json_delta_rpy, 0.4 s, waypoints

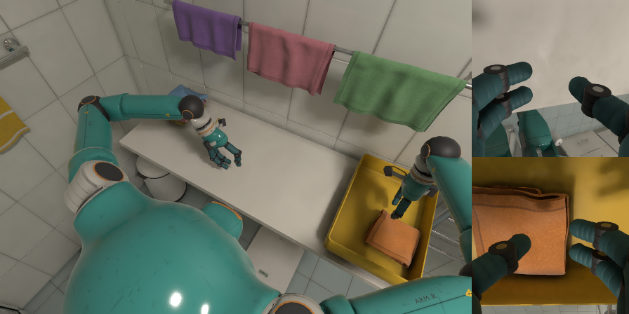R 529 -349 947, -10 -6 -99, 99 -3 -10, 32, tips 0 -25 145, 12 24 147, -12 24 147. L 385 143 952, 11 -48 -87, 18 -85 49, 30, tips 0 24 146, 12 -23 147, -12 -23 147. Base. Camera -23 -189 1667, 48 37 -79, 58 -81 -2

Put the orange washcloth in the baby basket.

{"right": {"position": {"x": 3.6, "y": -10.4, "z": -27.0}, "rotation": {"roll": 0.7, "pitch": 2.2, "yaw": -0.8}, "grip": 0.15, "thumb": {"thumb_x": 0.0, "thumb_y": 7.0, "thumb_z": -1.0}, "index": {"index_x": 0.0, "index_y": -4.6, "index_z": -0.5}, "middle": {"middle_x": 0.0, "middle_y": -4.8, "middle_z": -0.5}}, "left": {"position": {"x": 0.0, "y": 0.1, "z": 0.0}, "thumb": {"thumb_x": 0.0, "thumb_y": 0.1, "thumb_z": 0.0}, "index": {"index_x": 0.0, "index_y": 0.3, "index_z": -0.1}, "middle": {"middle_x": 0.0, "middle_y": -0.1, "middle_z": 0.0}}, "base": {"forward": 0.0, "left": 0.1, "turn_left": 0.0}}
